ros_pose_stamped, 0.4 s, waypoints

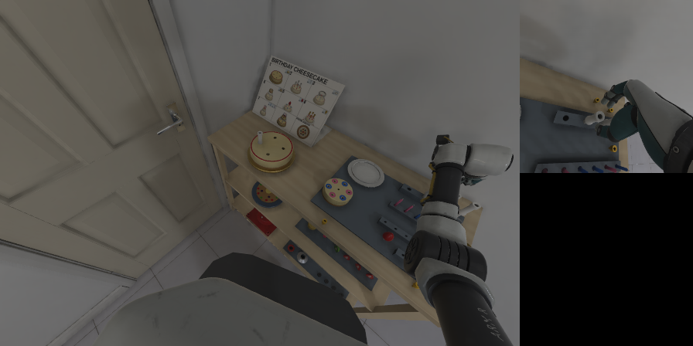R 642 -435 139, 0 0 -100, 77 -64 0, 39, tips 15 20 124, 24 74 125, 7 74 125, -10 40 66, -21 39 60. Base. Camera 61 23 695, 55 22 -80, 37 -93 0
pose: {position: {x: 0.6415, y: -0.4351, z: 0.1389}, orientation: {x: -0.905, y: -0.425, z: -0.002, w: 0.001}}
gripper: {position: 0.0394}
thumb: {thumb_x: 0.0147, thumb_y: 0.0196, thumb_z: 0.1243}
index: {index_x: 0.0241, index_y: 0.0738, index_z: 0.1252}
middle: {middle_x: 0.0065, middle_y: 0.0743, middle_z: 0.1254}
ring: {ring_x: -0.0097, ring_y: 0.0403, ring_z: 0.0660}
little: {little_x: -0.0210, little_y: 0.0389, little_z: 0.0597}
base: {forward: 0.0000, left: 0.0000, turn_left: 0.000}

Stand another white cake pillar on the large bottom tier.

pose: {position: {x: 0.6404, y: -0.4346, z: 0.1002}, orientation: {x: -0.905, y: -0.425, z: -0.002, w: 0.000}}
gripper: {position: 0.0396}
thumb: {thumb_x: 0.0148, thumb_y: 0.0194, thumb_z: 0.1243}
index: {index_x: 0.0240, index_y: 0.0738, index_z: 0.1252}
middle: {middle_x: 0.0065, middle_y: 0.0744, middle_z: 0.1253}
ring: {ring_x: -0.0098, ring_y: 0.0404, ring_z: 0.0652}
little: {little_x: -0.0207, little_y: 0.0388, little_z: 0.0597}
base: {forward: -0.0001, left: 0.0001, turn_left: 0.000}
